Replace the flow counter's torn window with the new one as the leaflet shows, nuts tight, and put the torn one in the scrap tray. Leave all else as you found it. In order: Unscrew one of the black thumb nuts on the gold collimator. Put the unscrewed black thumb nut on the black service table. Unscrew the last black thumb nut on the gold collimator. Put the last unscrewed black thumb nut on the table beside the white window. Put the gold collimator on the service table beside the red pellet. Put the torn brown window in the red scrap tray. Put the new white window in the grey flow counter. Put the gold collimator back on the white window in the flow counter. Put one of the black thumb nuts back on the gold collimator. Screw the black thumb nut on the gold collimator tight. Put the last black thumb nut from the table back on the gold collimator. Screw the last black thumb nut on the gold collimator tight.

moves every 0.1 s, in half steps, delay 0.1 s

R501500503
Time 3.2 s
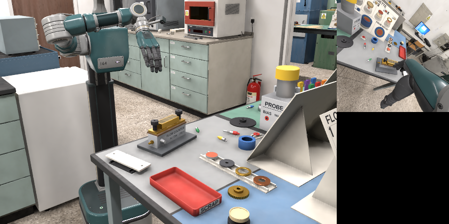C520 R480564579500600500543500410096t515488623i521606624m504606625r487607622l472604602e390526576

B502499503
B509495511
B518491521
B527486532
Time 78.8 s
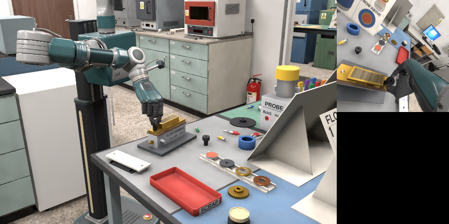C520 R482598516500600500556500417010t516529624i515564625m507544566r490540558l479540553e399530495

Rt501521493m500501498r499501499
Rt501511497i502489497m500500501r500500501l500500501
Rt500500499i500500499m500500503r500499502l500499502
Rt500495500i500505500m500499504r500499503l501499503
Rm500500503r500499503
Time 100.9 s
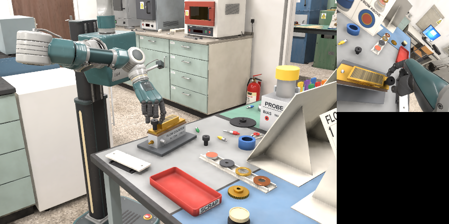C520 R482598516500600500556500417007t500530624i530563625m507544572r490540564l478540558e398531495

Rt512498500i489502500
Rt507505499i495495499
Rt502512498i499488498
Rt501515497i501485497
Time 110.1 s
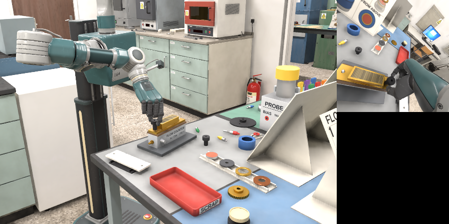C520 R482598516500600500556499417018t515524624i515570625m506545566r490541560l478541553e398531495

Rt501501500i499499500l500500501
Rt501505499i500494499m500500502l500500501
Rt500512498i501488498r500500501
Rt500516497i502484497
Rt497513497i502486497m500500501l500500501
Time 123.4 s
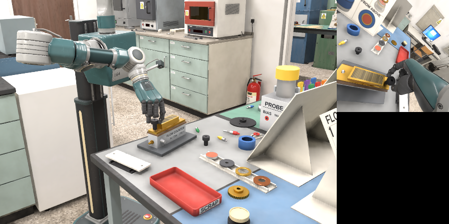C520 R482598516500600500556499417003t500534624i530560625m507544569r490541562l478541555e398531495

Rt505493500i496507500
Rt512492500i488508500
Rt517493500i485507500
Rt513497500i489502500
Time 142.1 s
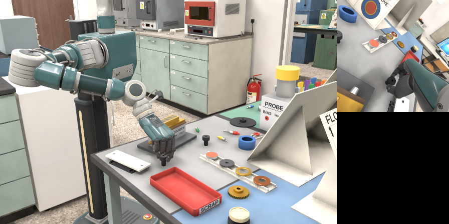C520 R490618488500600500577500436012t515528624i515565625m507545563r490543556l478542551e392545494

Rt500498500i500502500
Rt500498500i500502500
Rt500495500i500505500m500500501
Rt500493500i500507500m500499505r500498503l500499501
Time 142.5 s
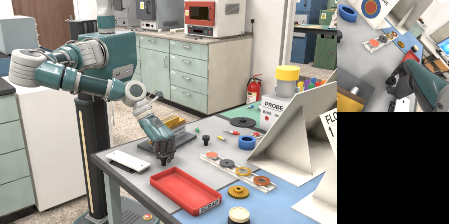C520 R490619488500600500577500436015t515526624i515567625m507545563r490542556l478542551e392545494

Ri500506500m500499506r500499506l501498505
Rt500496500i500504500m499500506r500499505l500498504
Rm499500506l501499506
Rm500499505r500500502
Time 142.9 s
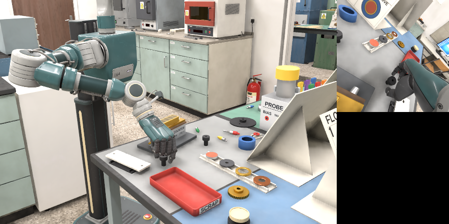C520 R490618488500600500577500436025t515519624i515574625m506544569r490540561l478540555e392545494

Rm500499504r500500502l501499504
R499484503r500500502l500500502
R499466506r500500502
R498444513r500500502l500500501
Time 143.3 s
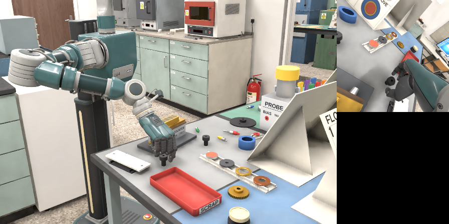C520 R490616488500600500577500436025t515519624i515575625m506543574r490540564l479539559e391545494

R499426522r500500502
R503422543
R505432565
R506448583
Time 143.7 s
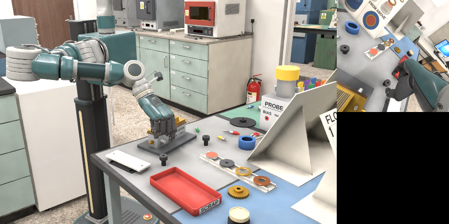C520 R490601495501600500576500436025t515519624i515575625m506543574r490540566l479539560e389542495

R507458595
R507464599e541464498
R507464599e549458500
R507474592e553464502
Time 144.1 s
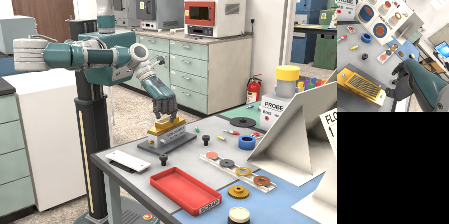C520 R492592514500600500577499436025t515519624i515575625m506543574r490540566l479539560e396535494

R506490583e554474504
R504510556
R501524528
R498522508
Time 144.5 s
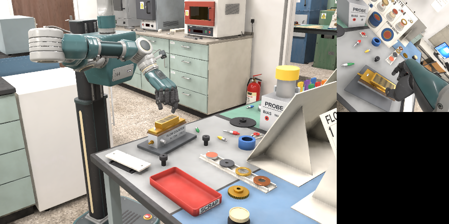C520 R493592529500600500577500436025t515519624i515575625m506543574r490540566l479539560e408529495

hold
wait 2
Ri500501500
Rt500494502i501507502m500500508
Rt500484502i501518502m499510530
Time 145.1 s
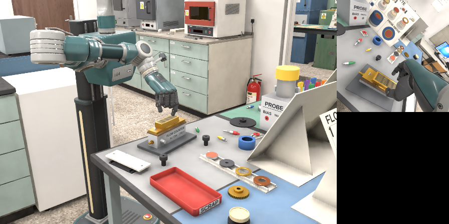C520 R493594529500600500577500436026t515518624i515576625m506543574r490540566l479539560e409530495

Rt500475500i506522501m499538547
Rt500476497i507521497m498560540
Ri506513497m501545521
Rm501528503
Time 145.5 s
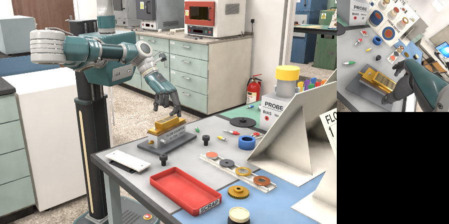C520 R493594529500600500577500436087t515492624i521601626m505588625r490540566l479539560e409530495

Rm502511499
Ri501501500
R500504504t500509501i501493501m500497499
R499520506t500514502i500487501m500489500
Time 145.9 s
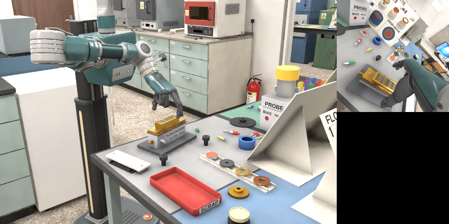C520 R493594529500600500577500436096t515488623i524606624m506606625r490540566l479539560e409530495

R499534506t500516501i500486500m500488500
R500536504t500513500i500489500m500487500
R502532503t500512500i500488500m500488500
R501518502t500506500i500487500m500488500
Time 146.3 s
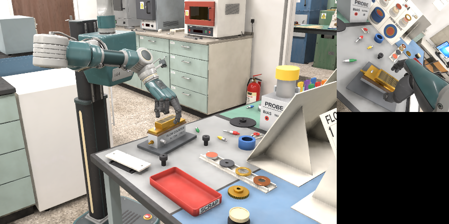C520 R493601529500600500577500436067t515507624i524589625m506590625r490540566l479539560e410533494

Rt500506500i500495500m500489500
Rt500504500i500495500m500495500
Ri500498500m500496500
Rt500503500i500495500m500496500
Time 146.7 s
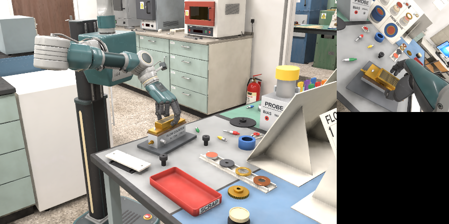C520 R493602529500600500577500436050t515514624i524579625m506579625r490540566l479539560e411534494

Rt500504500i500495500m500495500
Rt500504500i500495500m500495500
Rt500504500i500495500m500495500
Rt500504500i500495500m500495500
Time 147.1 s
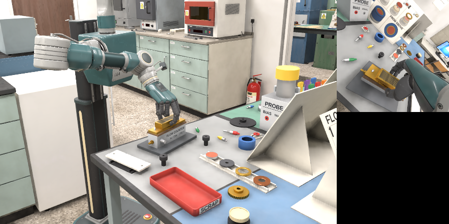C520 R493602529500600500577500436040t515518624i524573625m506573625r490540566l479539560e411534494

Rt500504500i500495500m500495500
Rt500504500i501500500m500498500
Rt500504500i500501500m500501500
Rt500505500
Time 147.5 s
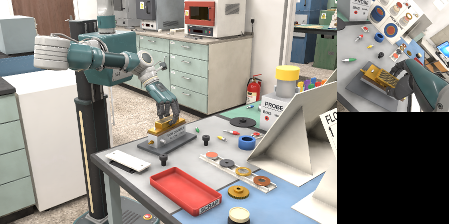C520 R493602529500600500577500436033t515522624i524570626m506570626r490540566l479539560e411534494

Rt500505500
Rt500504499i500496499m500496499
Rt502517496i499489498m500489497r500500498l500500498
Rt503529490i498483496m499484494r500500497l501500497
Rt504534487i498482495m499483493
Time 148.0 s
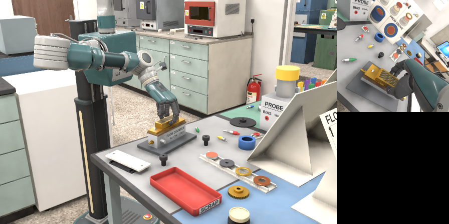C520 R493602529500600500577500436029t515525624i524569625m506569625r490540565l478539559e411534494

Rt504535486i498482494m499482493r500500497l501501497
Rr500500497
Rl501500498
R499494503r500500497l500500498
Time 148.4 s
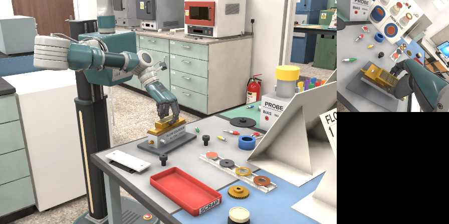C520 R493602529500600500577500436028t515526624i524569625m506569625r490540561l479540556e411534494

R499490503
R499482503r500501497l500500498
R500474504
R499470506l500501498
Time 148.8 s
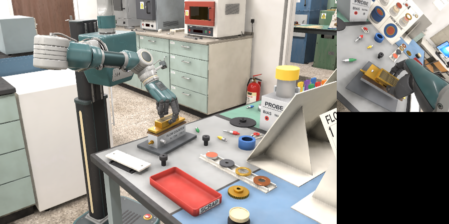C520 R493600529500600500577500436028t515526624i524569625m506569625r490540558l479540553e411534494

R500470504
R499478503r499501499
R499488503
Rl500501499
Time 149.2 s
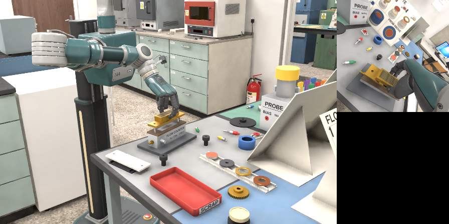C520 R493596529500600500577500436028t515526624i524569625m506569625r490541557l478541552e410532494

Rr500501499
R501494502
R505488492500504500500e497492502
R510480482500508500500e497488502
R518482468500520500500e507490503
R524490455500534500500e521494504
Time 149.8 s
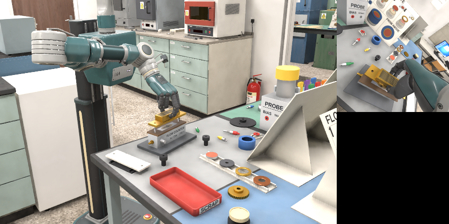C520 R494595527500600500575500434028t515526624i524569625m506569625r490542556l478542551e410530495

R527496445497544499500e533496503
R526496444497550499500e538494505
R524498448500554500500e544494506
R523500453500556500500e549496507
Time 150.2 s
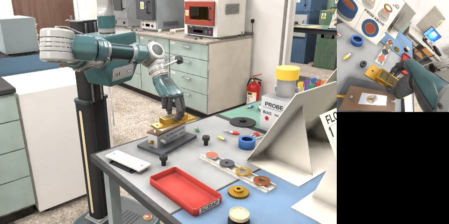C520 R500594515500600500551500414028t515526624i524569625m506569625r490542556l478542551e416529495

R522506456500556500500e552500508
R520512457497556499500e553506510
R520516460497556499500e554510511
R521520461500556500500e556514510
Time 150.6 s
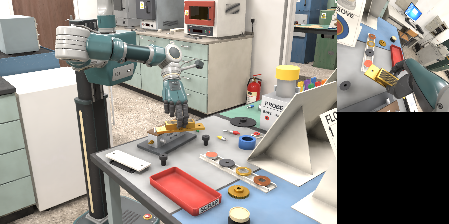C520 R504596505500600500511500401028t515526624i524569625m506569625r490542556l478542551e427529497

R521524461500556500500e554518511
R519528462498554501500
R517532463498554501500
R519532462499554498500
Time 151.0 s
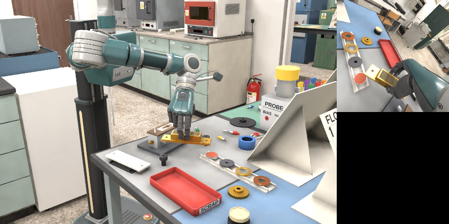C520 R509603496500600500470500405028t515526624i524569625m506569625r490542556l478542551e439533500

R518534461499552498500
R519536458498548501500
R519536462498540501500
R516536469499530498500
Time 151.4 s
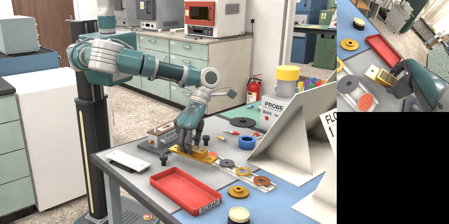C520 R513611486500600500435500424028t515526624i524569625m506569625r490542556l478542551e450541503

R509528480499516498500
R502518492
R500508500
R499504503
